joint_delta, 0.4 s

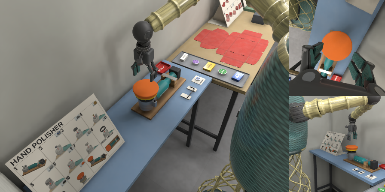R joints 108 40 63 113 -83 -71 154, 673 -122 256, 0 0 -100, 100 9 0, 85. Torso joints 802. Base. Camera 162 527 929, 44 -55 -71, -80 -59 -4

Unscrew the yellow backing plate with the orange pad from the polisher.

R475495489494475520552500 T502 B500500500
